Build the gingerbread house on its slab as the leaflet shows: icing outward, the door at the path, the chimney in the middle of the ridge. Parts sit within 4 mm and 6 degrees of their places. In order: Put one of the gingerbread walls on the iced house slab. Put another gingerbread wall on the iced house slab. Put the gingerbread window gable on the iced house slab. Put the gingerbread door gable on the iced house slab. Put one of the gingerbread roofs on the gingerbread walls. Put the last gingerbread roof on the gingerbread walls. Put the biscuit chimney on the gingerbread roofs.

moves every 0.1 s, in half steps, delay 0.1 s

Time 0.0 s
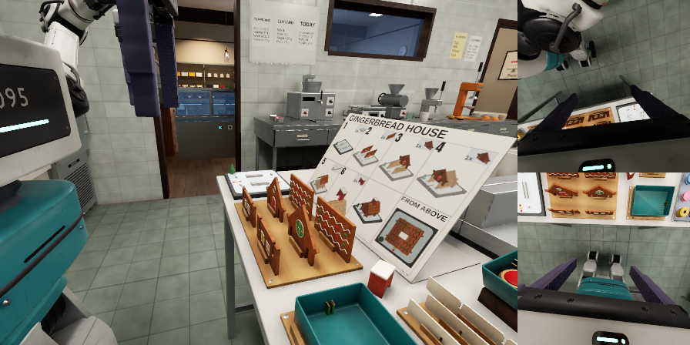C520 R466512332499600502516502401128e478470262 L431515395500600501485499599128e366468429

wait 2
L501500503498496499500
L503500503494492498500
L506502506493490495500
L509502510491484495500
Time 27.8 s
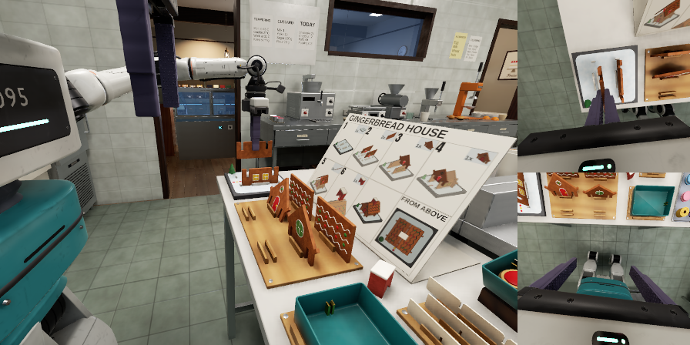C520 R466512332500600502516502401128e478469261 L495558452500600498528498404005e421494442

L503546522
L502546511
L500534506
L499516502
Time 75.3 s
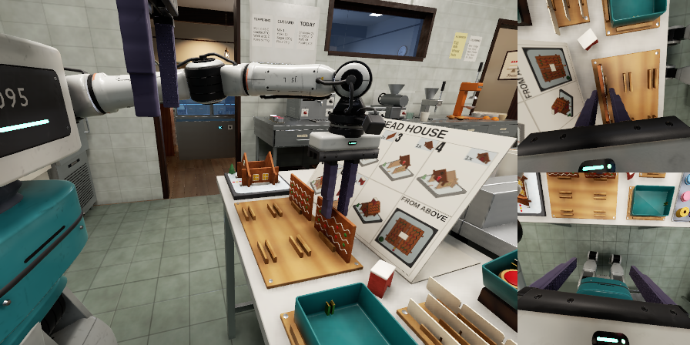C520 R466512332500600502516502401128e478470261 L540570360499600500403499474028e470501386

L500510500
L500506500
L500506500
L500506500
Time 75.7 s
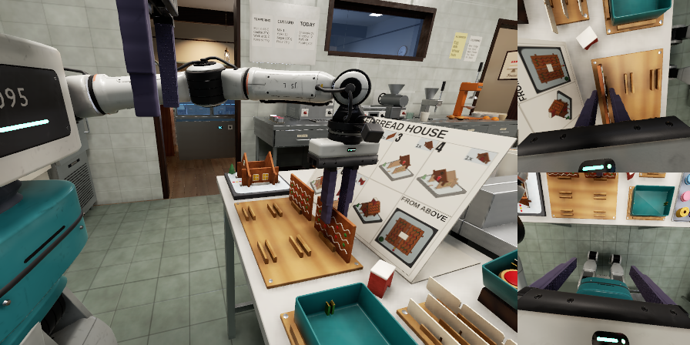C520 R466512332500600502516502401128e478470261 L540572360499600500403499474028e470503386

L500506500
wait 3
L500500500500500500495
hold
hold
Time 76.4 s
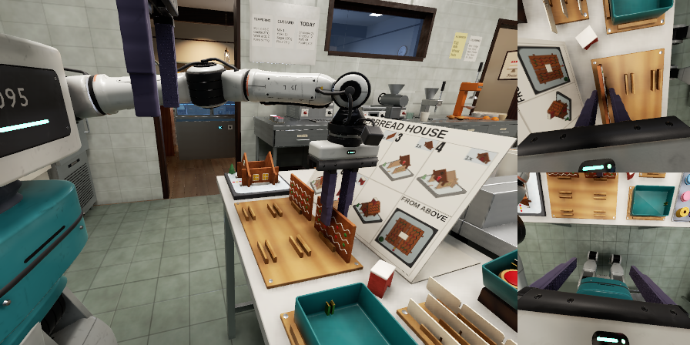C520 R466512332500600502516502401128e478470261 L540573360499600500403499474028e470503386

hold
L500500500500500500495
L500500500500500500495
L500500500500500500495
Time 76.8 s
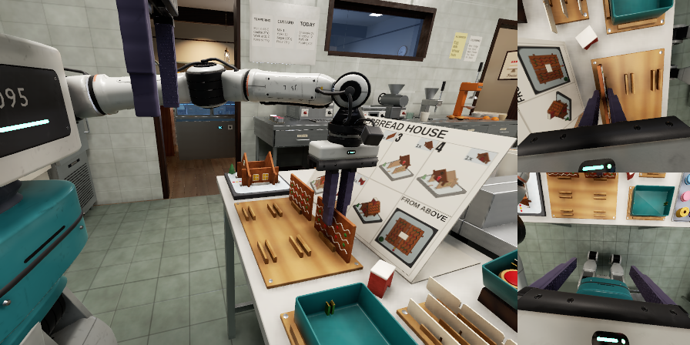C520 R466512332500600502516502401128e478470261 L540573360499600500403499474018e470503386

L498500499500500500495
L498500499500500500495
hold
L502498501500500500497
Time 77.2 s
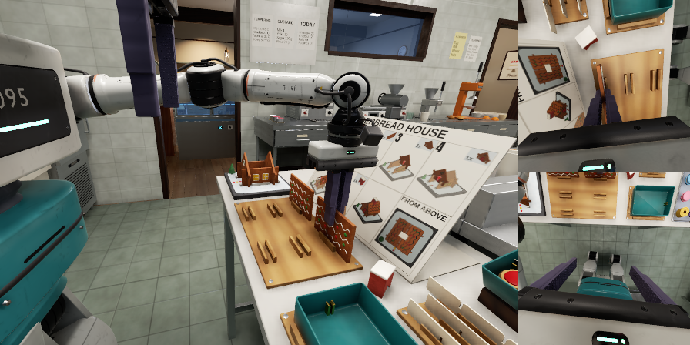C520 R466512332500600502516502401128e478470261 L540573360499600500403499474009e470503387

hold
hold
hold
L500500500500500500497
hold
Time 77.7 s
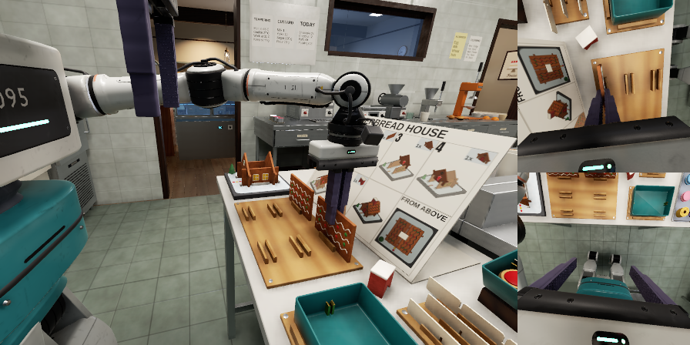C520 R466512332500600502516502401128e478470261 L540573360499600500403499474006e470503386

hold
L498488499500500500505
L498476499
L499470502
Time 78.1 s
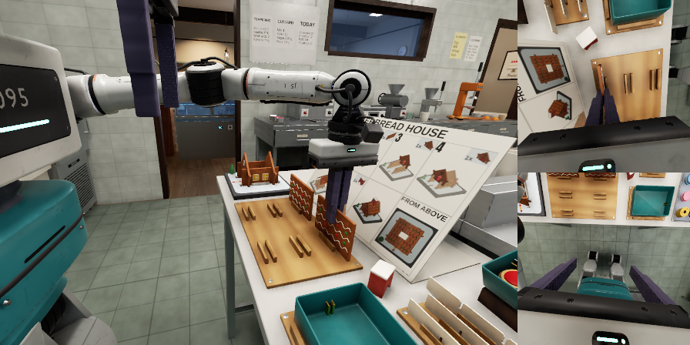C520 R466512332499600502516502401128e478470261 L540571360499600500403499474005e470503387

L496470501
L478464496
L458458493
L450454497499510502500
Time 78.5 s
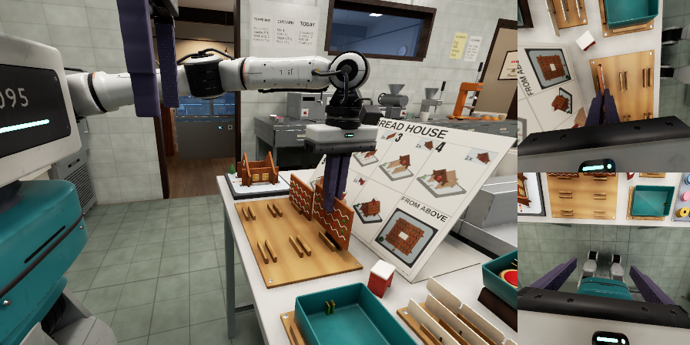C520 R466512332499600502516502401128e478470261 L537564359499600500403499474005e469499389

L450458503499520502500e477466545
L454462511499524502500e476470544
L456462516499526502500e477476541
L457464521499528502500e474480542
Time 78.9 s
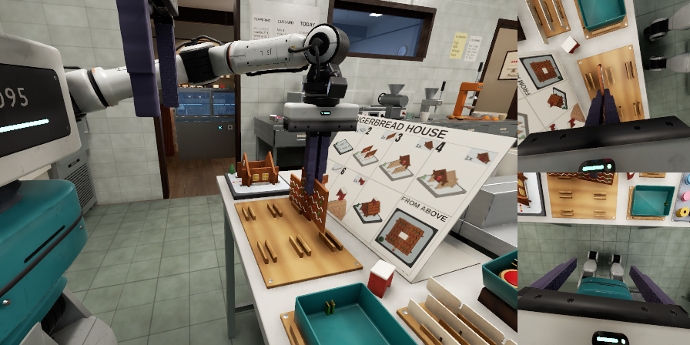C520 R466512332499600502516502401128e478469261 L526555361499600500401499489005e463491400

L459466526499528502500
L461470533499528502500
L462474540501528503500
L464474547507528505500
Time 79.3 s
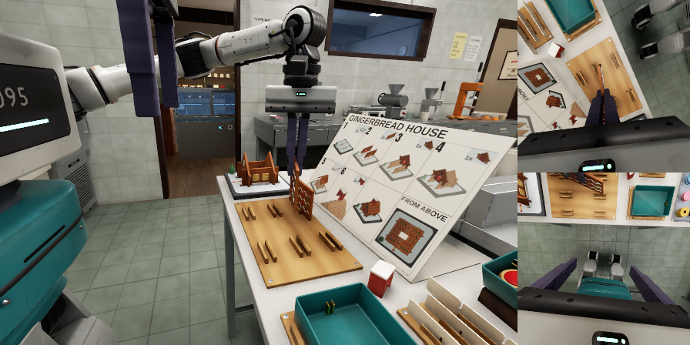C520 R466512332499600502516502401128e478469261 L517548367499600500401499511005e457488410

L465474551515528505500
L467478556517528506500
L470482561516528508500
L471482564516528510500e480482514
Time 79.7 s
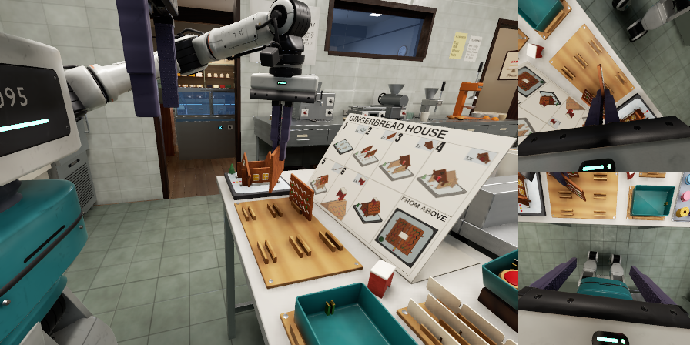C520 R466512332499600502516502401128e478469261 L510542379496599511405493532005e452485416

L473484565517526511500e475468510
L474484567517526511500e471462509
L475486570517528512500e471470509
L479490571514526514500e474474508
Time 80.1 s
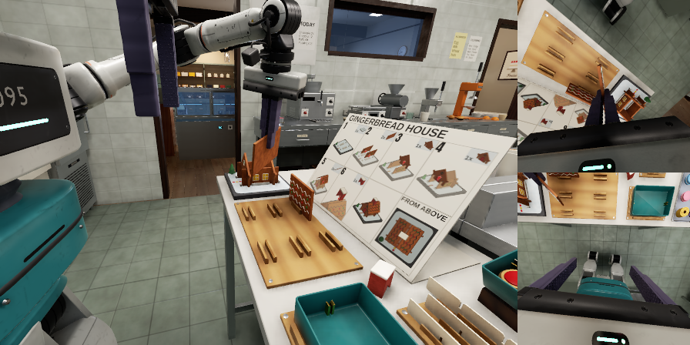C520 R466512332499600502516502401128e478469261 L504539394493597524415481550005e446479419

L481494570514526514500e478480509
L481494570516526514500
L481498570516526514500
L483498570514526514500
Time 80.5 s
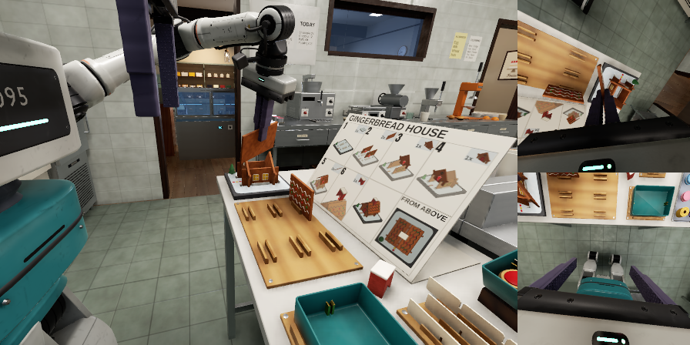C520 R466512332500600502516502401128e478469261 L499538410489592537430466563005e441476422

L485498571514526515500
L485502571515524518500
L488504570515524518500
L491506567515524518500
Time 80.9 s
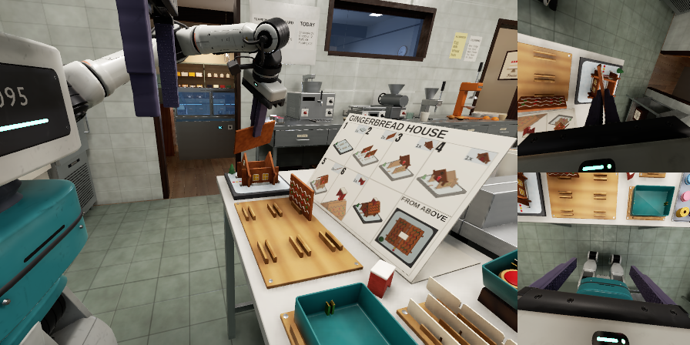C520 R466512332500600502516502401128e478469261 L496538426486586549448452570005e438477426

L492508563514522520500e492502506
L494510559514522520500
L497510556514522520500
L498514554513518517500
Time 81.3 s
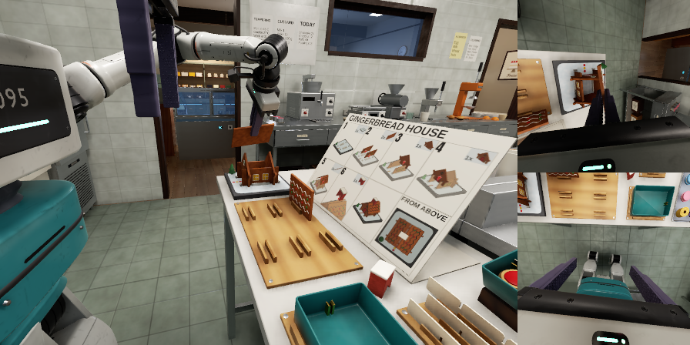C520 R466512332500600502516502401128e478470261 L494540440483578560469438572005e436479428

L498516552514514515500
L500520547511508510500
L502522541508502503500
L503526533504500499500
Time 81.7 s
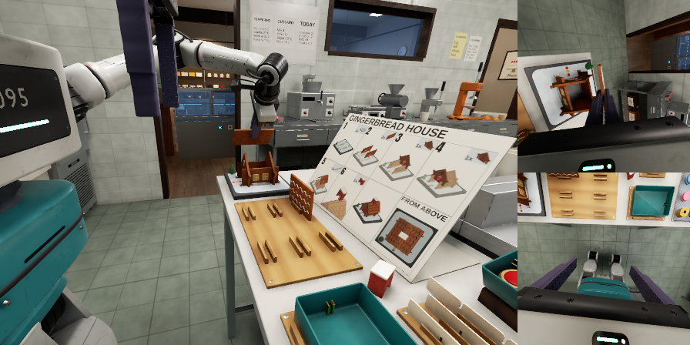C520 R466512332500600502516502401128e478470261 L494544451481571568482429569005e437481429

L503530527
L505532521
L505534515
L508536507
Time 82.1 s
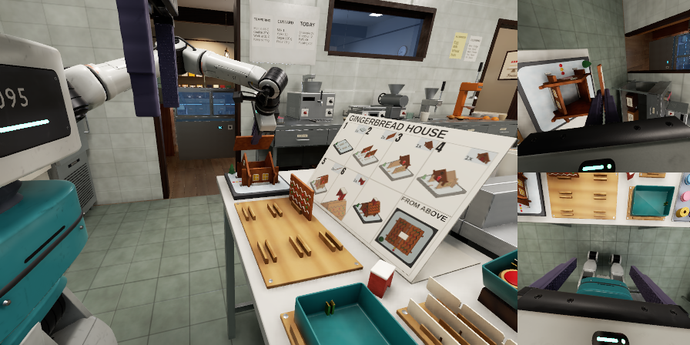C520 R466512332500600502516502401128e478470261 L495551456481570569482429568005e437485431

L508536501
L506524496
L502512494
L502506494
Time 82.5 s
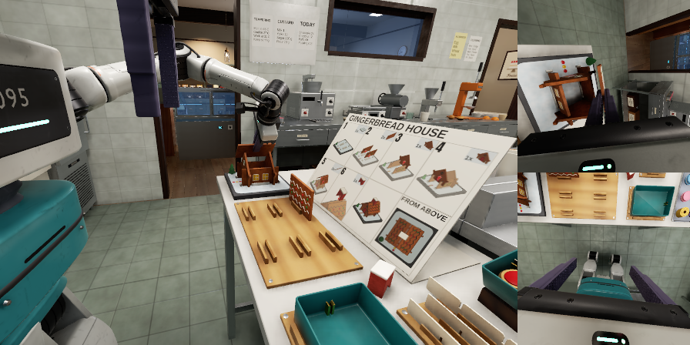C520 R466512332500600502516502401128e478470261 L496557457481570569482428567005e439488430

L502506494
L502508494
L502508494
L502506494
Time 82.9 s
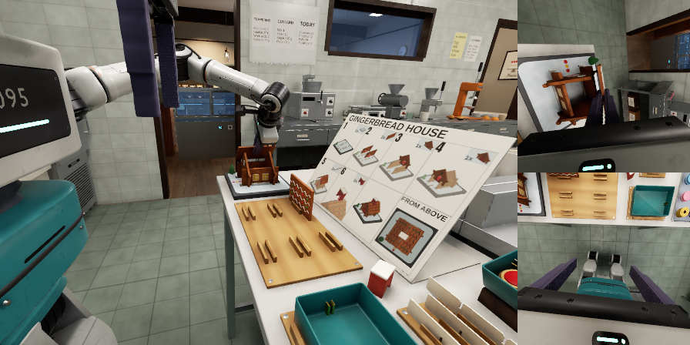C520 R466512332500600502516502401128e478470261 L497559456481570569482429568005e440488430

L501506496
L499504497
hold
L500500500
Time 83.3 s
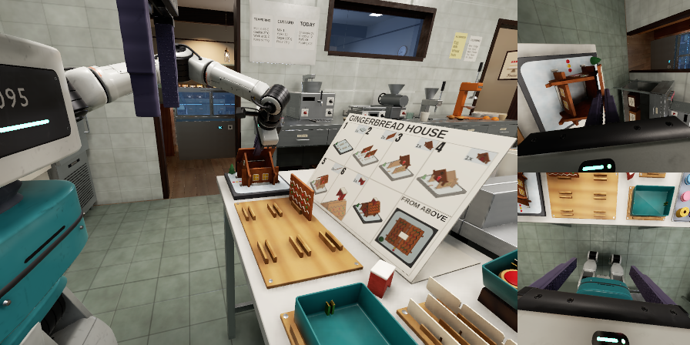C520 R466512332500600502516502401128e478470261 L497560455481570569482429568005e440489430

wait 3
L498502499
L498504499
L498504499
L498504499
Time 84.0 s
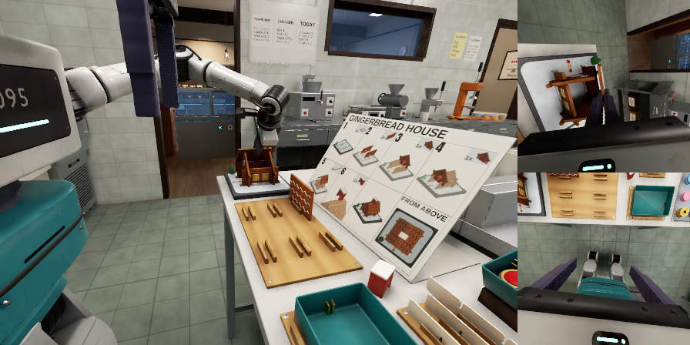C520 R466512332500600502516502401128e478470261 L497561455481570569482429568005e440489430

L498504499
hold
L500502500
L500504500
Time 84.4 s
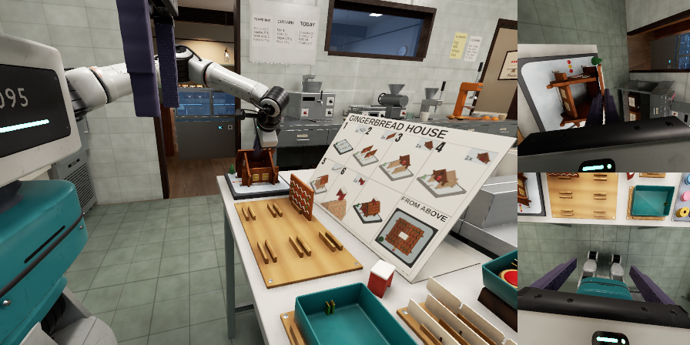C520 R466512332500600502516502401128e478470261 L496561454481570569482429568005e440489430

hold
hold
L500500500
L500502500
L500504500
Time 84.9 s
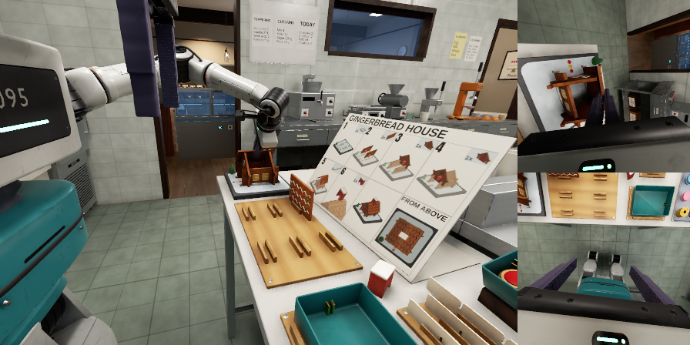C520 R466512332500600502516502401128e478470261 L496562455481570569482429568005e441490430

hold
L500502500
L500502500
L500502500
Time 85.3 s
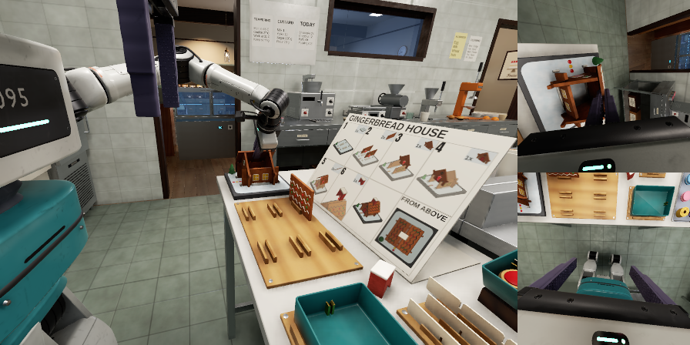C520 R466512332500600502516502401128e478470261 L496563455481570569482429568005e441490430

hold
hold
L501502498
hold
L500502500500502500500
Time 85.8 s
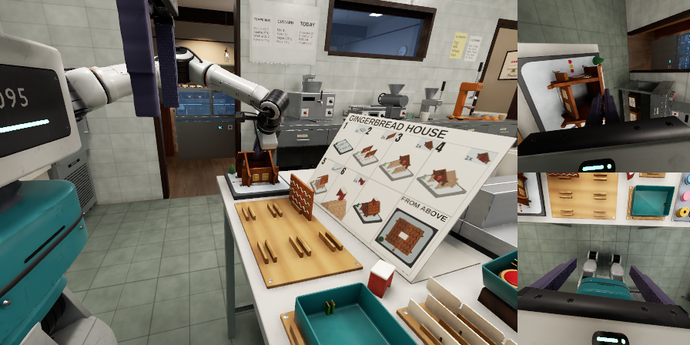C520 R466512332500600502516502401128e478470261 L496563454481570569482428568005e441490430

hold
L500502500500500500500
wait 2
L500502500500500500519
hold
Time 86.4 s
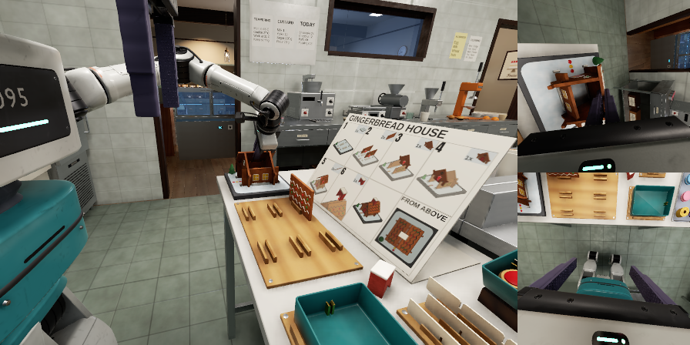C520 R466512332500600502516502401128e478470261 L496563454481570569483428567005e441490430

hold
hold
hold
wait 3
L502492494
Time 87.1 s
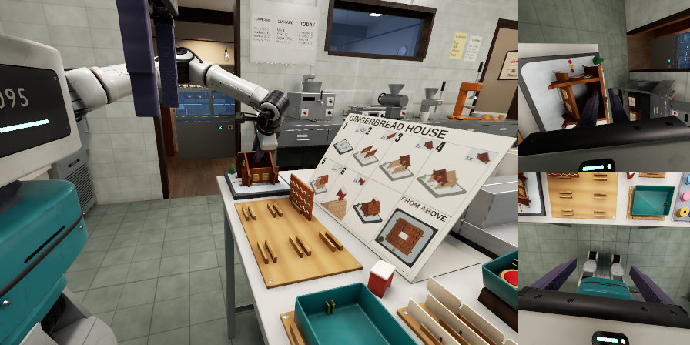C520 R466512332500600502516502401128e478470261 L496563454481570569483428567024e441490430

L503484486
L505480480
L505482480
L504484482
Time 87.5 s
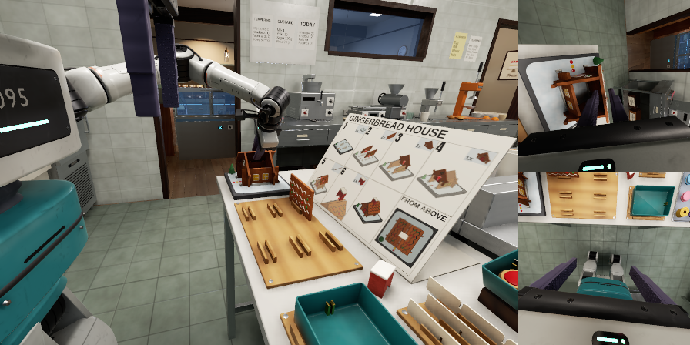C520 R466512332500600502516502401128e478470261 L497561452481570569483428567024e442489429

L505484485
L505482485
L504482484499498497503
L506486483491492490500
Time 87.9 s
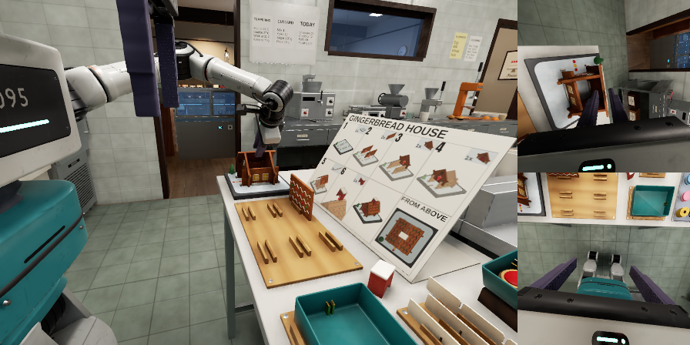C520 R466512332500600502516502401128e478470261 L498557448481570569483428567024e443487427

L509490480485484482500
L511492481482480479500
L511492481480480478500
L511492481480480480500
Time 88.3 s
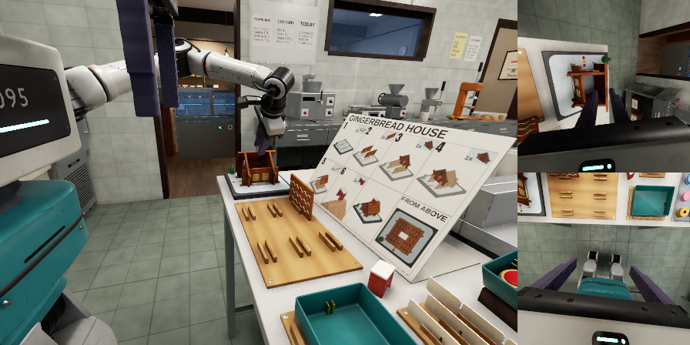C520 R466512332500600502516502401128e478470261 L500554444483578560468438571027e441486428

L514494479481478481500
L514496478481478481500
L516496478481478482500
L516496478480478484500
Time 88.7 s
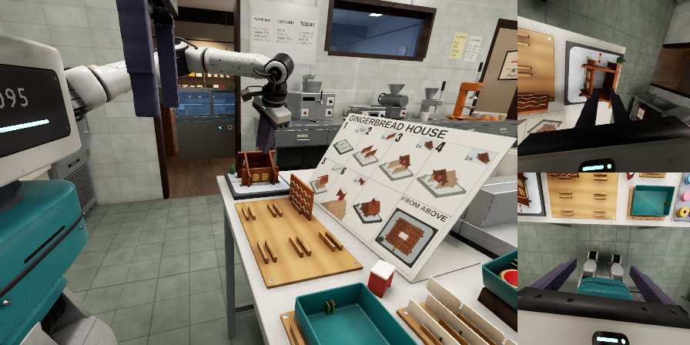C520 R466512332499600502516502401128e478470261 L503553439487588545447455572027e439486430

L517498476478476484500
L519500477478476486500
L518502479479476488500
L519502477479476488500
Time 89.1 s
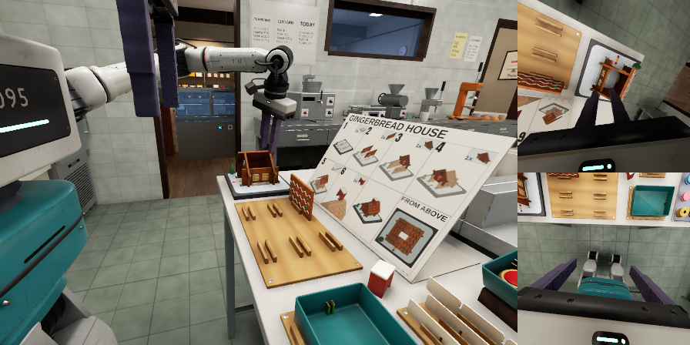C520 R466512332500600502516502401128e478470261 L507552434492595528430474567027e438488431

L519500477479476488500
L521500478478474490500
L521502478478474490500
L521504478477476492500
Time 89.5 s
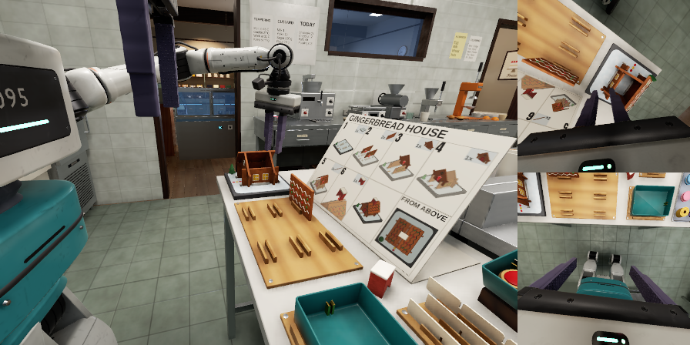C520 R466512332500600502516502401128e478470261 L511552429496599511417491554027e438490432

L518504479477476494500
L518506479477476494500
L518506479477474494500
L518506481476474496500
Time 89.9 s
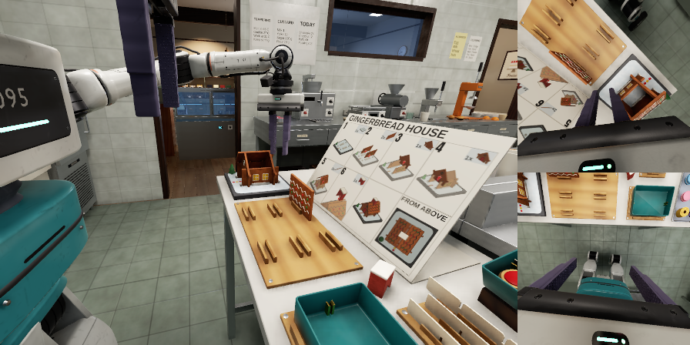C520 R466512332500600502516502401128e478470261 L515553424501600493408503538027e439492432

L517506483475476498500
L518506481475476499500
L517508483475476499500
L516510485474476501500
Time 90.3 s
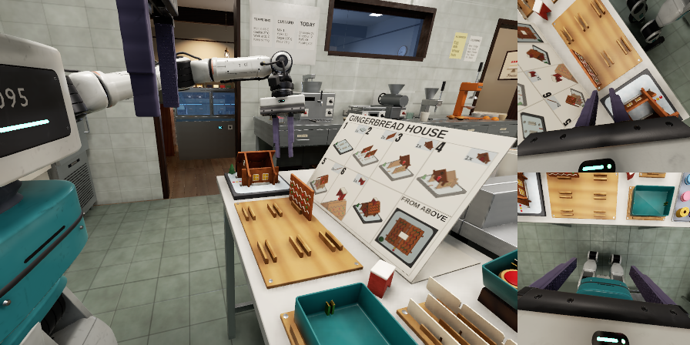C520 R466512332500600502516502401128e478470261 L519555420506597475402510518027e439496433

L514510486476476502500
L514510486476478502500
L511510487473478503500
L510510489473478505500
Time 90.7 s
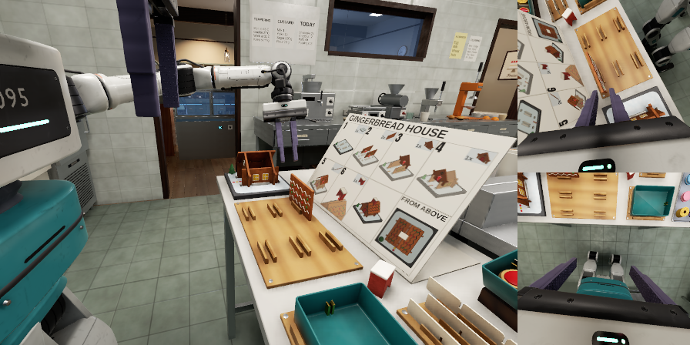C520 R466512332500600502516502401128e478470261 L523557416510590458401510498027e440500434

L510510491473478505500
L507512492474480508500
L505512493476482508500
L504514495483488505500
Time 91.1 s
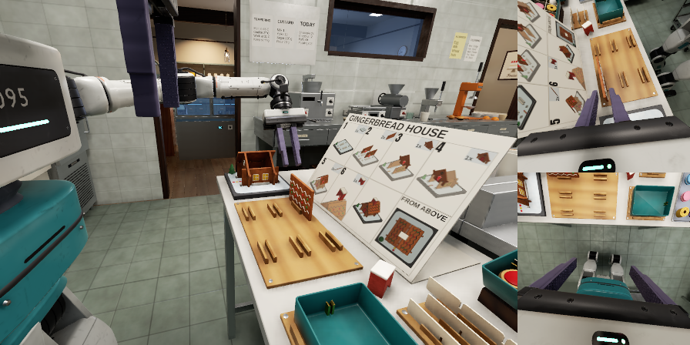C520 R466512332500600502516502401128e478470261 L524559414515581443402503480027e440506434

L501516498
L500518500
L500518500
L500522500
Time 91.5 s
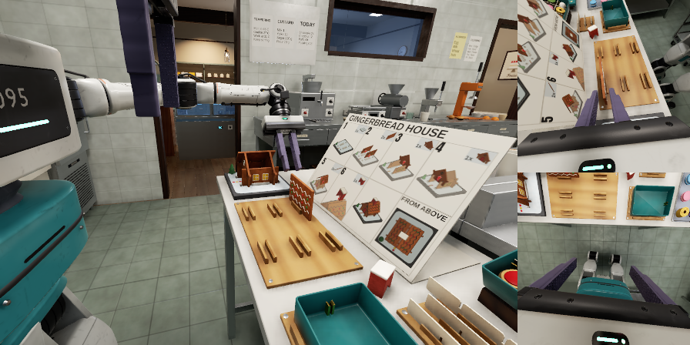C520 R466512332500600502516502401128e478470261 L525563413516576438403499474027e440509434

L500528500e503504499
L500530500
L500528500
L499528502
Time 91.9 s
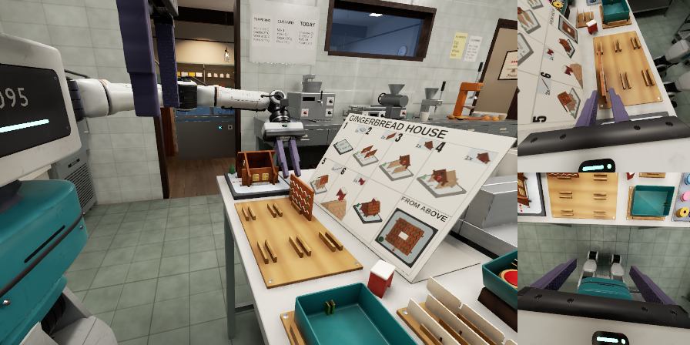C520 R466512332500600502516502401128e478469261 L525568413516576438403500475027e441510434

L499526502
L500518500
L501510498
L501506498
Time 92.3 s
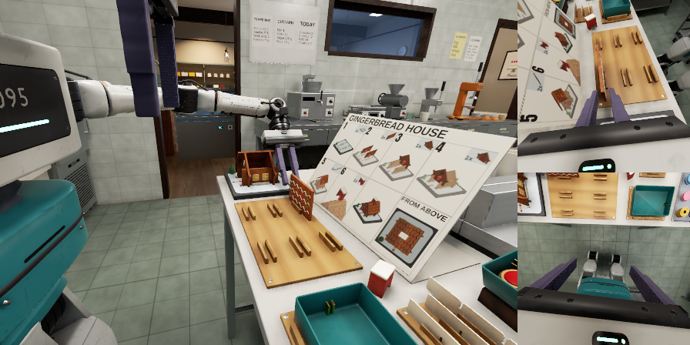C520 R466512332500600502516502401128e478469261 L525574413516576438403500475027e441513434

L500506500
L500506500
L500504500
L500502500
